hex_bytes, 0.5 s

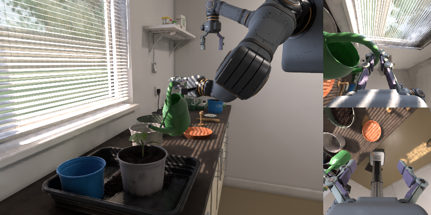R 277 -72 1262, 0 100 0, 90 0 43, 106. L 50 78 953, -70 -6 71, -5 -99 -14, 13. Camera 425, 0 19 98, 100 1 0

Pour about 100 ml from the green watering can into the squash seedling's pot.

8008008008008008000018018068047FE7E57F0FFF
